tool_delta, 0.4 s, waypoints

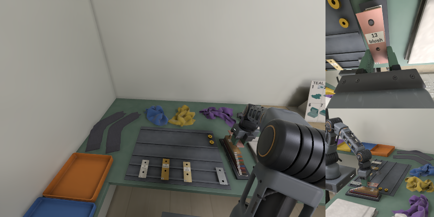R 394 515 409, 0 100 0, 100 0 -1, 35. Base. Camera 628, 0 59 80, 100 0 0

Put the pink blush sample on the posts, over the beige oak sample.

R499499512500500500493 B500500500
